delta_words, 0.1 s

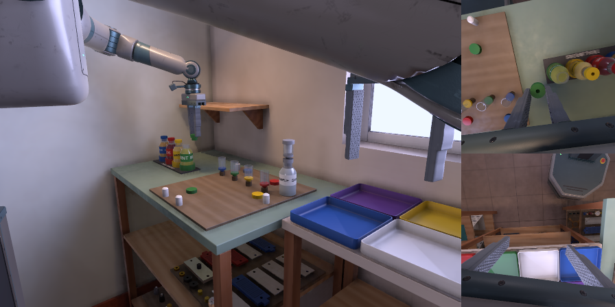R 242 122 441, 0 100 0, -43 0 90, 128. L -155 196 1225, 0 100 0, -58 0 82, 33. Base. Camera 374, -1 23 97, 100 3 0

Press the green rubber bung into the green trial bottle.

R right 0 L left 43 down 7 away 40 ccw 2 close 5 B500500500
